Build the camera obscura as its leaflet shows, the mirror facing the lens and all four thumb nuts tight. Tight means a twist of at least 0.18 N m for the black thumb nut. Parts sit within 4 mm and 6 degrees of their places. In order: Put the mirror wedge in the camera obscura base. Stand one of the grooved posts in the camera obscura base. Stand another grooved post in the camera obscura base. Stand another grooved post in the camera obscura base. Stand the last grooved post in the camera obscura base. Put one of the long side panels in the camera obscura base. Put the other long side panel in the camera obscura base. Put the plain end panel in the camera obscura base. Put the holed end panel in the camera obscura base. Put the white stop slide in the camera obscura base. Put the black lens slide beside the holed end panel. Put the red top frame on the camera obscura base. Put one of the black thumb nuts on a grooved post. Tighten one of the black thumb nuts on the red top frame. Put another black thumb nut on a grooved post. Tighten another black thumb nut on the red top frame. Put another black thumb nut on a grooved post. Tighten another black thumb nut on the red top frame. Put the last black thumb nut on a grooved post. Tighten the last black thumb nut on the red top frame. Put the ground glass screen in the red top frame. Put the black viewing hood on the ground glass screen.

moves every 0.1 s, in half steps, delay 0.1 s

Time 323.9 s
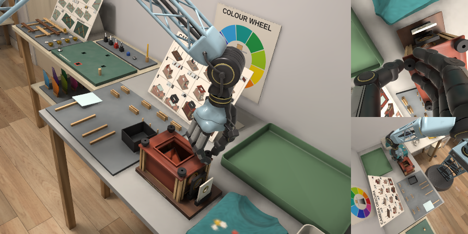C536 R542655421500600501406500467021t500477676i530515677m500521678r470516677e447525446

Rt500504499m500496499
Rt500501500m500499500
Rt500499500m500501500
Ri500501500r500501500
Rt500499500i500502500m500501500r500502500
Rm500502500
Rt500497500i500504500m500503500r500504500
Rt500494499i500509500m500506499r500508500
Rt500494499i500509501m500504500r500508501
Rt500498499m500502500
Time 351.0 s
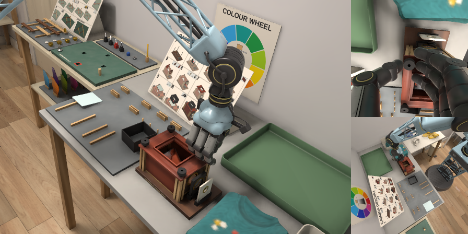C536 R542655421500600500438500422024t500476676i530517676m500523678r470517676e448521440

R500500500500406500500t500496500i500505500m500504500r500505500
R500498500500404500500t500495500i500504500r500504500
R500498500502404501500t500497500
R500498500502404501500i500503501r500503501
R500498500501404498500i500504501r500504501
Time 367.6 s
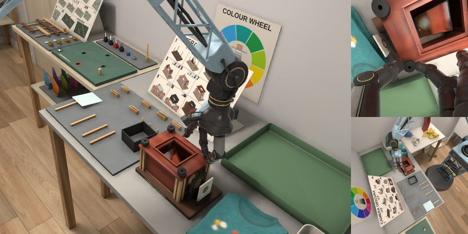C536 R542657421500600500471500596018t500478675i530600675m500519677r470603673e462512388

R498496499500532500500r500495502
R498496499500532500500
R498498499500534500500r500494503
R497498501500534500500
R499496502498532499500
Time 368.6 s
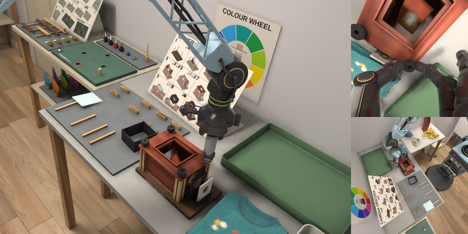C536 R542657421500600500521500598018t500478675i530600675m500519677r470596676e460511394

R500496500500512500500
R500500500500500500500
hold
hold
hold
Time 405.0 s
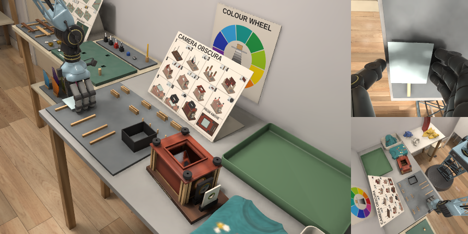C536 R419685518501600498568498426094t500441676i530557678m500558678r470558678e376516476

Rt500510500i500488500m500488500r500488500
Rt500499500i500495500m500495500r500495500
Rt500500499i500499500m500500501r500499500
Rt500504499i500499500m500499500
Rt500508499i500498500r500498500
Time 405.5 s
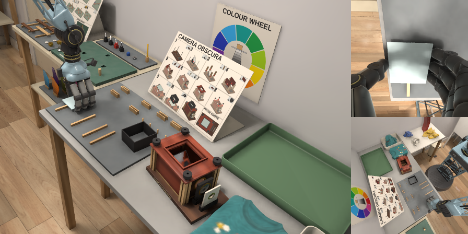C536 R419685518502600498568497426083t500446676i530551678m500551678r470551678e376516476

Rt500507500m500497500
Rt500507500i500496500m500496500r500497500
Rr500496500
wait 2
R500482500502498501500
R503462497502496501500
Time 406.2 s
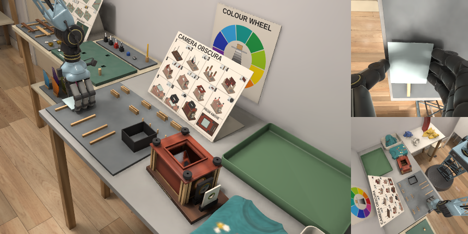C536 R419683518502600498568498427080t500448676i530551678m500551678r470551678e376515475

R520442483502490501500
R538434466500482500500
R554436454500478500500
R565444445499474502500
R572454437499472502500
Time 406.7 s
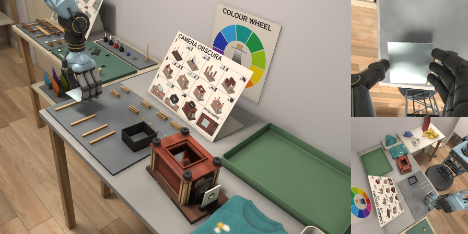C536 R428669510502600499578498437080t500448676i530551678m500551678r470551678e380505465

R576460434500472500500
R575464432500470500500
R575466432498470499500
R575470430498470499500
R575472430500468500500
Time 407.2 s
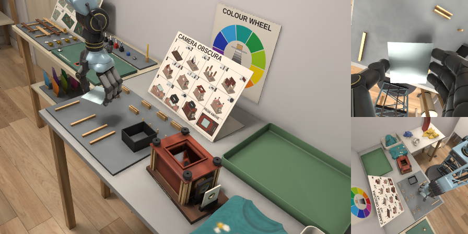C536 R450658490502600500593498464080t500448676i530551678m500551678r470551678e397494448

R579476432499468502500
R581478432497468501500
R578478433498468499500
R576480433500468500500
R577484431500468500500
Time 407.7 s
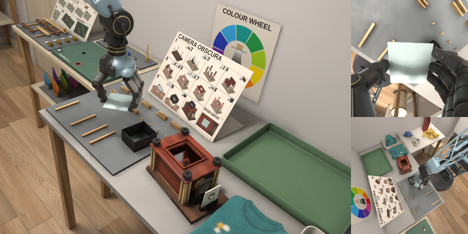C536 R471652472501600500600499495080t500448676i530551678m500551678r470551678e411491434

R577488433500466500500
R575486432500468500500
R575484430500468500500
R578488429500468500500
R577492431498470499500
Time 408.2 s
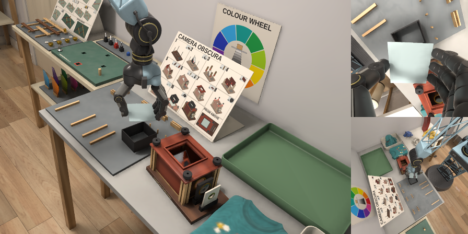C536 R490648455501600501597499523080t500448676i530551678m500551678r470551678e421491424

R580494430498472499500
R579496427500472500500
R579500427500474500500
R577504431501474498500
R572512433501478498500
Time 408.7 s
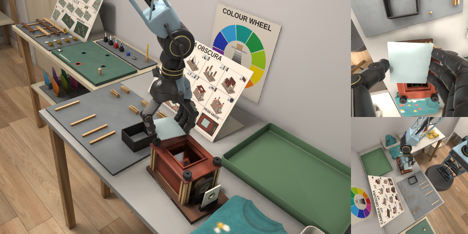C536 R512648436501600500588499548080t500448676i530551678m500551678r470551678e434494413

R568520438500482500500
R549528456500490500500
R528530475
R508518491
hold
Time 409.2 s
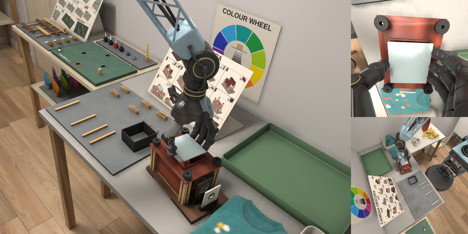C536 R525654424500600501582499558080t500448676i530551678m500551678r470551678e447501405

hold
hold
R500506500501500498500
R501510498502500496500
R501508498
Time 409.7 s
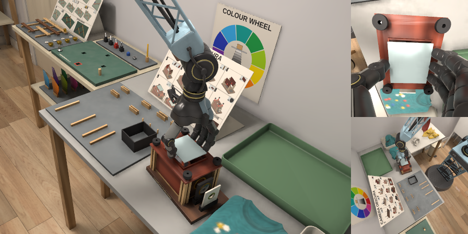C536 R525655424501600501582498558080t500448676i530551678m500551678r470551678e447501406

R500502500
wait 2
Rt500505500i500497500m500497500r500497500
Rt500502500i500499500m500499500r500499500
Rt500499500i500501500m500501500r500501500
hold
R500500500t500499500i500501500m500501500r500501500
Rt500499500i500501500m500502500r500502500
Rt500497500i500503500m500504500r500503500
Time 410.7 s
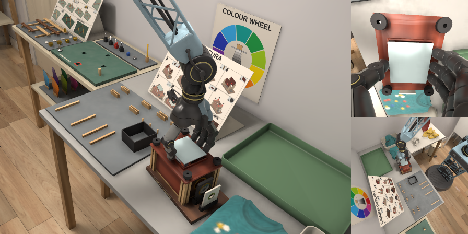C536 R525656424502600501582497558083t500446676i530552678m500552678r470552678e447501405

Rt500495500i500504500m500504500r500504500
hold
hold
R500496500
R500482500i500501500
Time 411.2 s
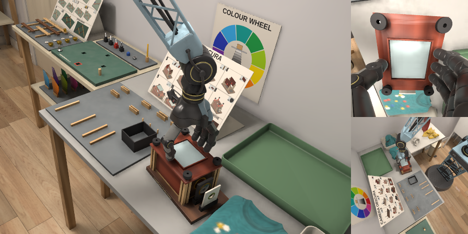C536 R525656424502600501582497558091t500442676i530556678m500556678r470556678e447501405

R499468502
R499460502
R500462500
R501476498
hold
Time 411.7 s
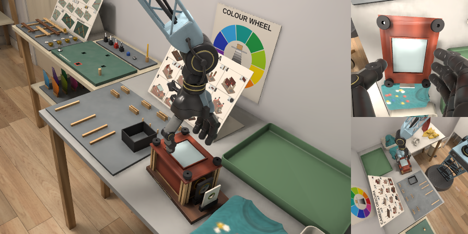C536 R525648424502600502582497558092t500441676i530556678m500556678r470556678e443498404

hold
hold
R487496514500510500500t500498500i500502500m500502500r500502500
R471494531500522500500t500496500i500504500m500504500r500504500
R454492552498538499500m500504500r500504500
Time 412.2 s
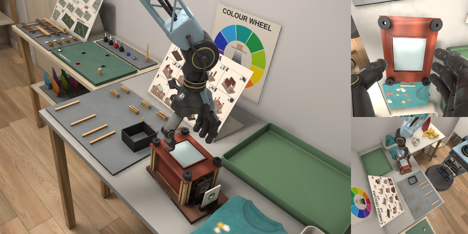C536 R524647426502600502585497553093t500441676i530557678m500557678r470557678e440496406

R443494563499552502500
R439498567499558502500
R438500565499560502500
R440504564499562502500
R444510561499562502500
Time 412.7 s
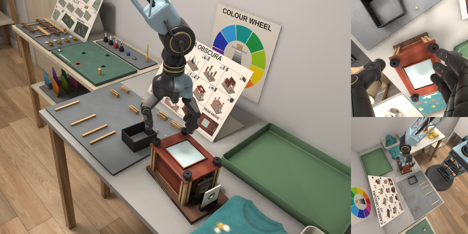C536 R510646441502600500599498511099t500438676i530560678m500560678r470560678e431494418

R449518559499562502500e463506561
R449524559502562501500e465510561
R449534559502560501500e470516559
R451542555502560501500e477522560
R456560547499558502500e489532561
